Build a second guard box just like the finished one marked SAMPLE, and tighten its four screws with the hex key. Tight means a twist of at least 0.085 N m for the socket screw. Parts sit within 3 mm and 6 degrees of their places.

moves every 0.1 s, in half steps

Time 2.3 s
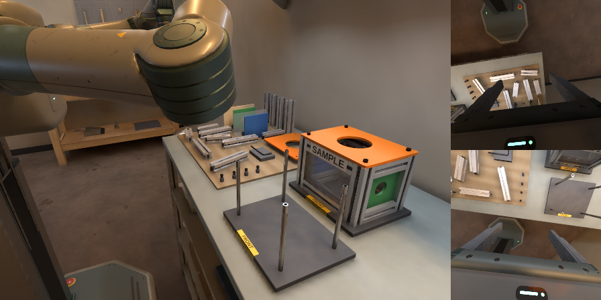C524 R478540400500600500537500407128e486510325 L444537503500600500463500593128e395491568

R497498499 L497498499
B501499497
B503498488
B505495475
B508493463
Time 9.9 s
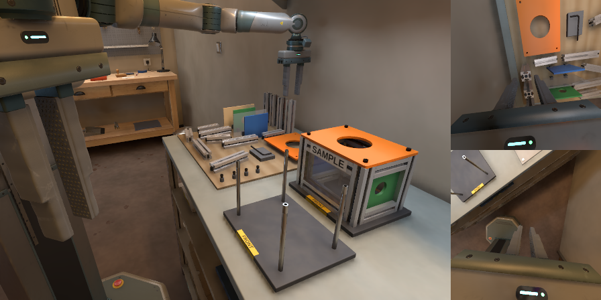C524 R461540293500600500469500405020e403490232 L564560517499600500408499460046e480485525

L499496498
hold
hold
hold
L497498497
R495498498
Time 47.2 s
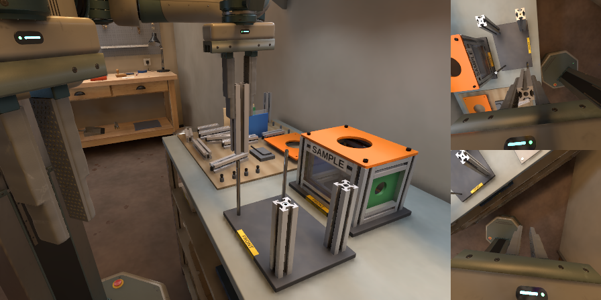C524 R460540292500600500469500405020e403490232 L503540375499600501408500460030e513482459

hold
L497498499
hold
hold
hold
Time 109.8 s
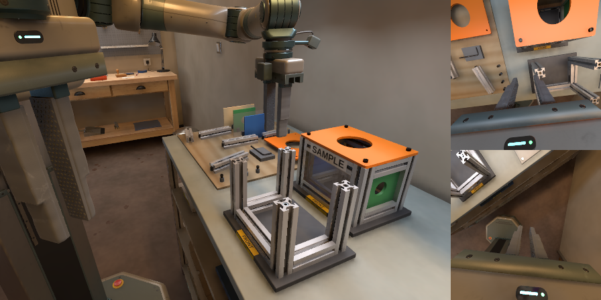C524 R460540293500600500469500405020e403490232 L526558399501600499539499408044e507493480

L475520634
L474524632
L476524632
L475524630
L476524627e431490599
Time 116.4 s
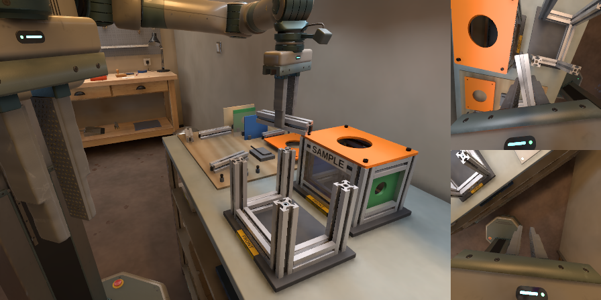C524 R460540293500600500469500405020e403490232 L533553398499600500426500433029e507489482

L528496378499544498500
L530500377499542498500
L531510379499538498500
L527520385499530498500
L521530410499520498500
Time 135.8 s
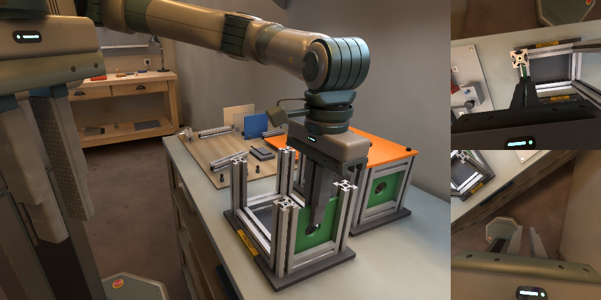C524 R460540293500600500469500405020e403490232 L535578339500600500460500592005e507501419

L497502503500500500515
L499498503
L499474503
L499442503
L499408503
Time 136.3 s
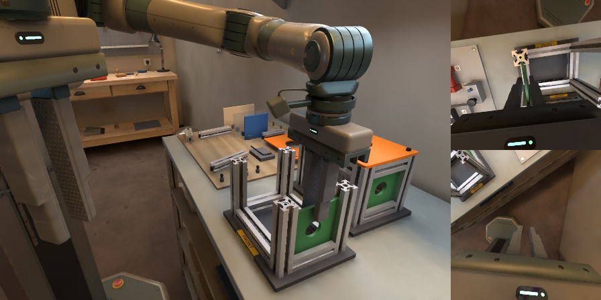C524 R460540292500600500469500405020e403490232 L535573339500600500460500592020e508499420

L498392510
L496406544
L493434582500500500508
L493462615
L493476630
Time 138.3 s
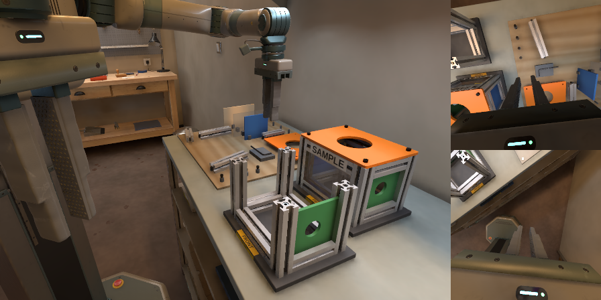C524 R460540293500600500469500405020e403490232 L530561438500600500460501592028e490489514

L490514629
L489514630
L489514630
L490512629
L492514629
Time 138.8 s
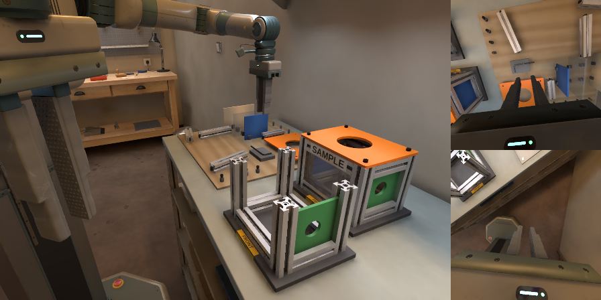C524 R460540293500600500469500405020e403490232 L528565470500600499460500592028e472486531

L494512628
L492514629
L492518629
L492522624
L493524606
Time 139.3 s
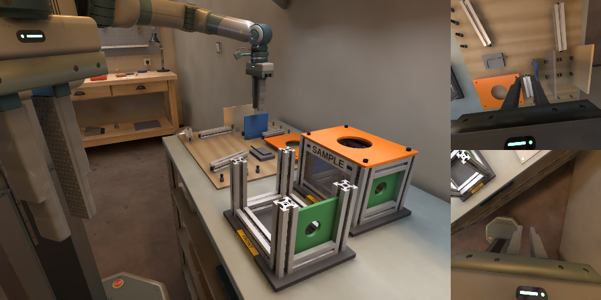C524 R460540293500600500469500405020e403490232 L527569498500600499460501592028e457482541

L494522579
L495514546
hold
hold
hold
hold
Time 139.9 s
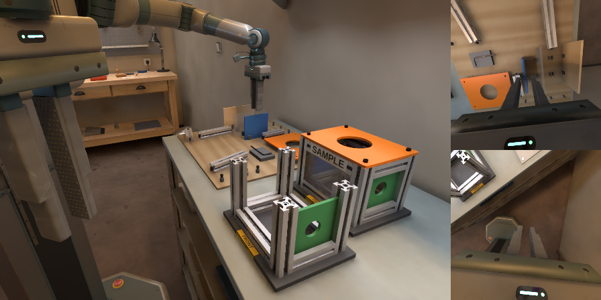C524 R460540293500600500469500405020e403490232 L527572506500600500460500592028e453481544

hold
hold
L498496496
L498496495
hold
hold
L497498499
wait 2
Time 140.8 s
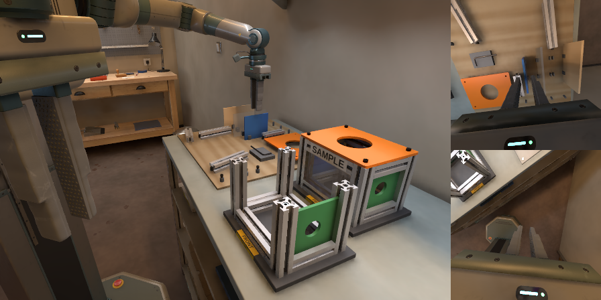C524 R460540293500600500469500405020e403490232 L527572506500600500460500592028e453481543

L497518497
L498540495
L498558495
L497562499
L497552499
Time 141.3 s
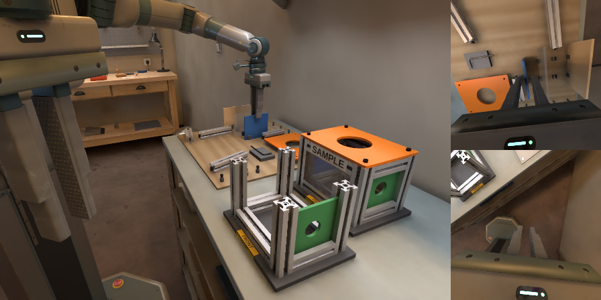C524 R460540293500600500469500405020e403490232 L527581505500600500460500592028e455484542

L499534498
L499516498
hold
hold
L497498499502500499472
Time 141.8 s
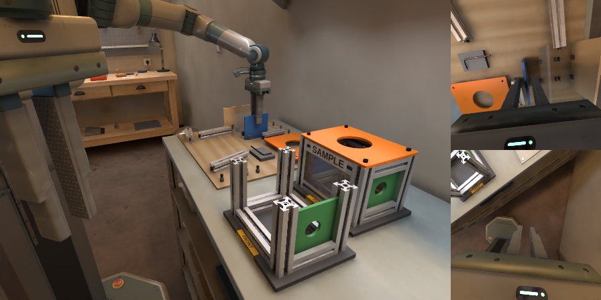C524 R460540293500600500469500405020e403490232 L527586505500600500460500592028e457485541

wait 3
L497498499
hold
hold
L499472498
L499442498
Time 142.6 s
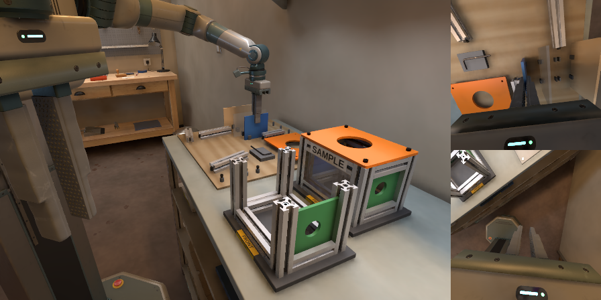C524 R460540293500600500469500405020e403490232 L527585505500600501460499592005e457485542

L498408490
L495392474
L493400440
L491420407e533492485
L490440381
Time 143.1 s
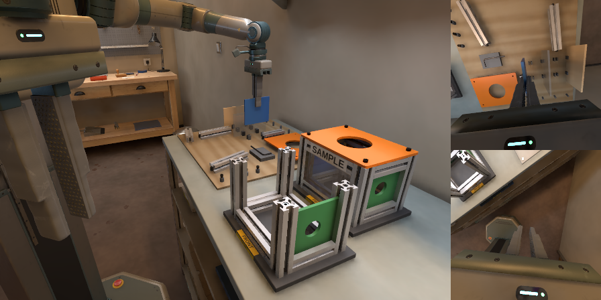C524 R460540293500600500469500405020e403490232 L526565497501600501460500592005e456481542

L488452372
L487460370
L485464371498500501500
L485466371
L487468370
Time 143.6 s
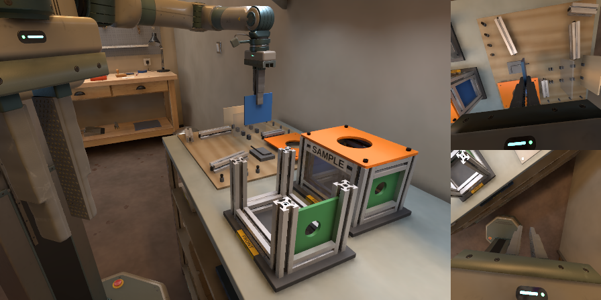C524 R460540293500600500469500405020e403490232 L524557471500600501460499592005e470483533

L488468367e581506433
L488468367
L486470368
L486472368
L486474366
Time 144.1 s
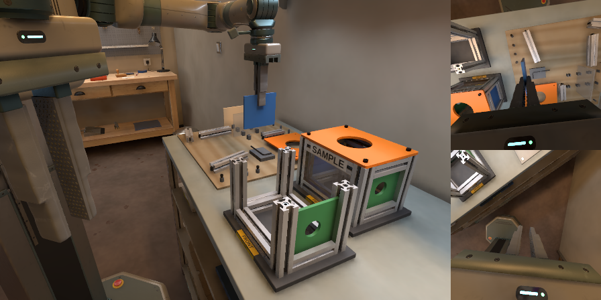C524 R460540293500600500469500405020e403490232 L522550439500600501460499592005e488485517

L485474364
L485476364e573496386
L487476365
L487478365
L487478365
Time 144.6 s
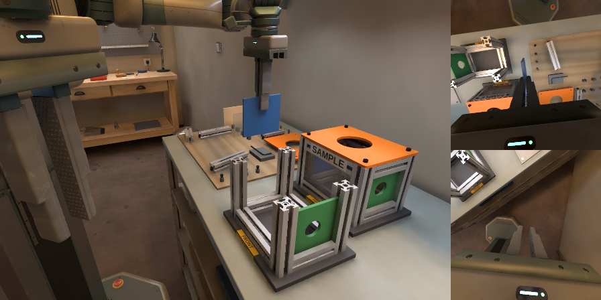C524 R460540293500600500469500405020e403489232 L520545409500600501460499592005e504484492

L487482365
L489488369
L490496390
L493502417
L496502453
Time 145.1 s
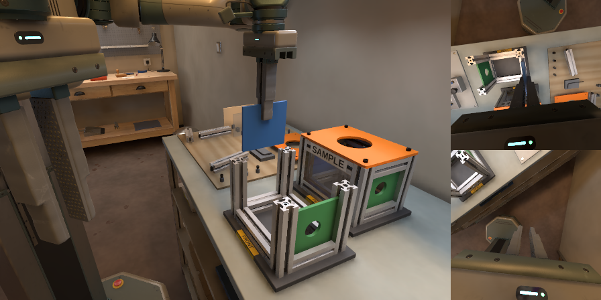C524 R460540292500600500469500405020e403489232 L518543382500600501460499592005e512484466

hold
hold
hold
hold
hold
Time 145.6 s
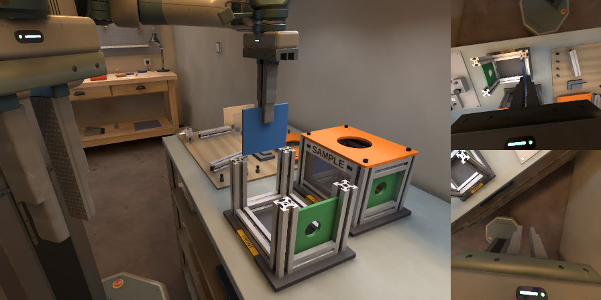C524 R460540293500600500469500405020e403489232 L518544379500600500460500592005e512485464

hold
L498500505
hold
hold
hold
hold
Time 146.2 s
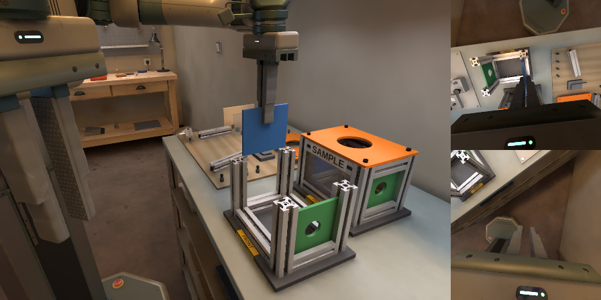C524 R460540293500600500469500405020e403489232 L518544380500600500460500592005e512485464

hold
L497502503
L496506506
L496510506
L495510504
L496510502
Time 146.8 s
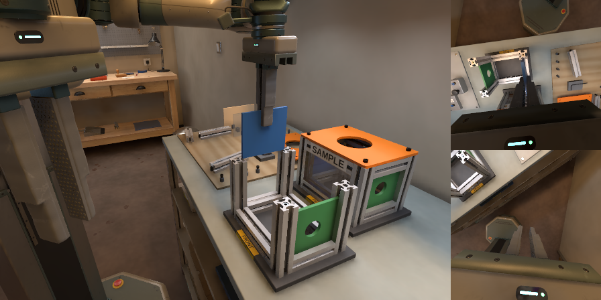C524 R460540293500600500469500405020e403489232 L518546380500600500460500592005e512486465

L498510501
L498512501
L496512502
hold
hold
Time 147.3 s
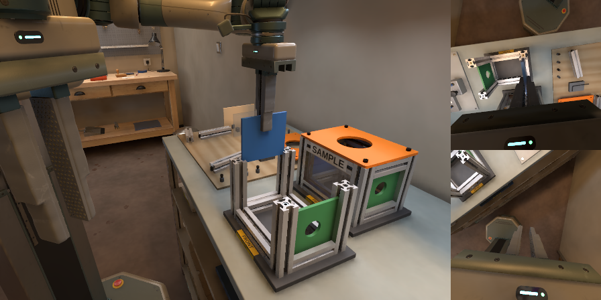C524 R460540293500600500469500405020e403489232 L517549380500600500460500592005e512487465

hold
L499524503
L501552502
L500582504e495542502
L499596503e493548503
L499602503
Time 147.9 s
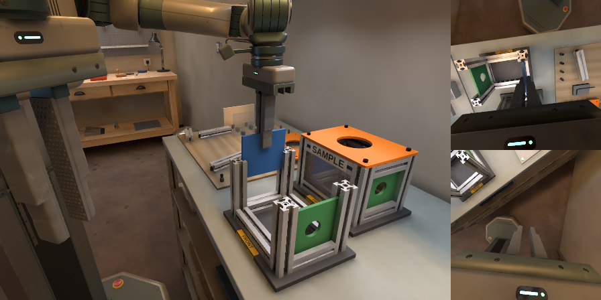C524 R460540293500600500469500405020e403490232 L518559380500600500460499592005e511494465

L499596503
L498574501
L498550501
L496532502
L496524502
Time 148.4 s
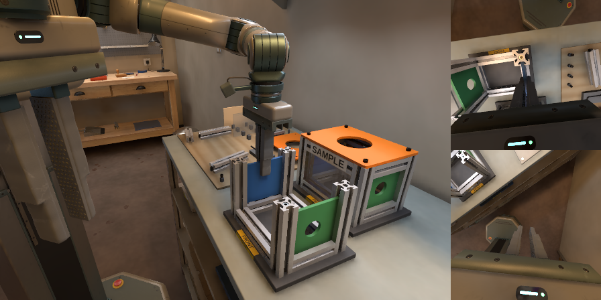C524 R460540293500600500469500405020e403490232 L518577380500600500460500592005e509502464

hold
L499506503
hold
hold
L499502503500500500515
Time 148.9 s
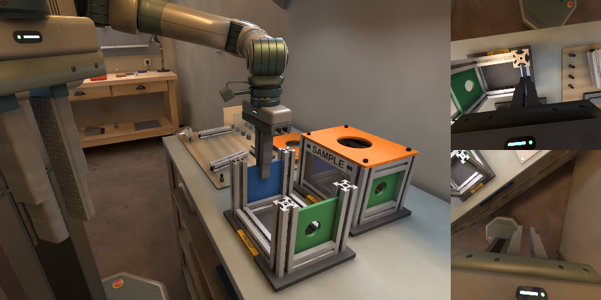C524 R460540293500600500469500405020e403490232 L518578380500600500460500592005e509503464

L499496503
L499472503
L497440503
L497406503
L496390511
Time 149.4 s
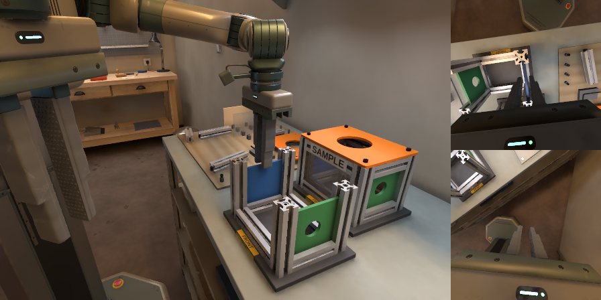C524 R460540293500600500469500405020e403490232 L518568380500600500460500592020e510499465

L497404547
L495434592500500500508
L495464625
L493482639
L492492642
